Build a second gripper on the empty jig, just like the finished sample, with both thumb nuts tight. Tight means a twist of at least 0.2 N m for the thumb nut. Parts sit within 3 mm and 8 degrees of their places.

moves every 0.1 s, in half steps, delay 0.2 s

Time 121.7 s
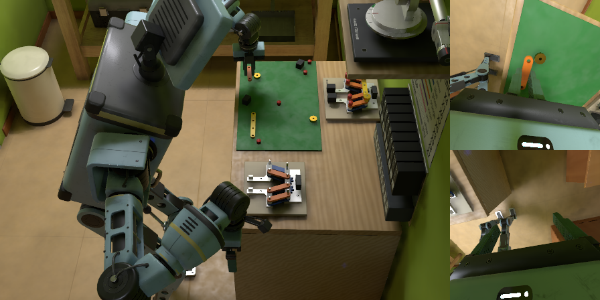C550 R489838450500600500494500400110e430799404 L505876655500600501600500506015e440802696

L522484376498462501500e605508465
L522482376498462501500e609504455
L521482379500462500500e609504444
L519484378500462500500
L521482379499462498500
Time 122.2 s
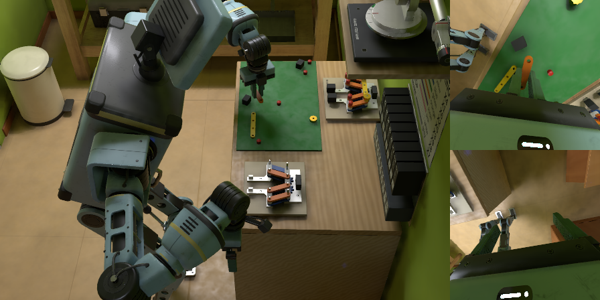C550 R489838450500600500494500400110e430799404 L511872622499600500592500540015e467805688

L523486378499462498500
L524486380498462501500e588502405
L524484380498464501500
L521484379499464498500
L519486378499462498500
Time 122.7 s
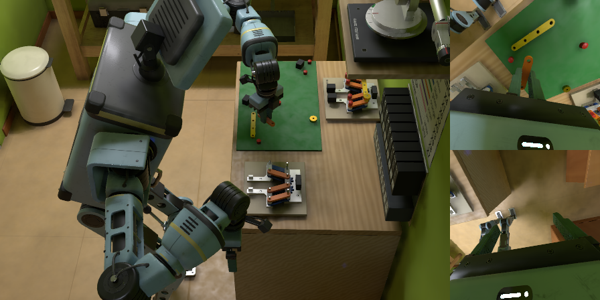C550 R489838450500600500494500400110e430799404 L518867589499600500572500569015e495807665

L521484379500462500500
L522488385500464500500e540494388
L516506409499472498500
L512526441499482498500
L506532474
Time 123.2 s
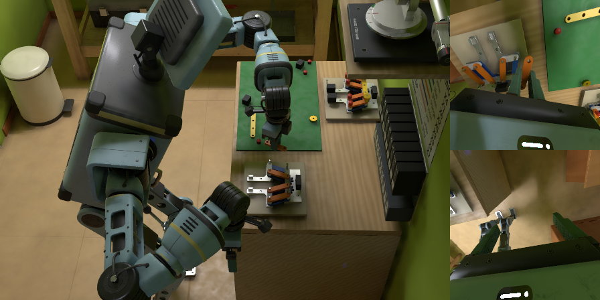C550 R489838450500600500494500400110e430799404 L523864557499600501545500589015e510807635

L503528492
L500516500
hold
hold
L501506502500498500500
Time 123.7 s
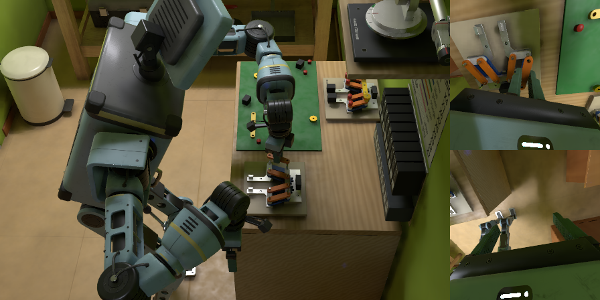C550 R489838450500600500494500400110e430799404 L524870551500600500540500592015e512811627

L503512501
L502514499
L499512498
L500508500
hold
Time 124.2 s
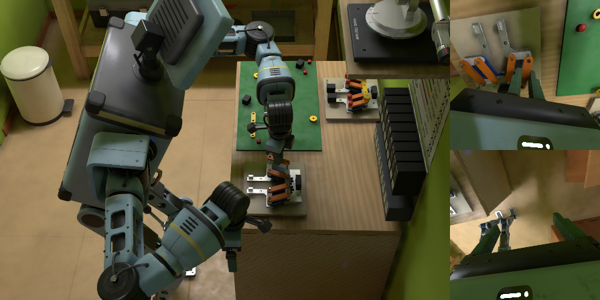C550 R489838450500600500494500400110e429799404 L525872551500600500539500592015e512812627

L500500500
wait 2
L500506500
L500512500
L500514500
L500514500
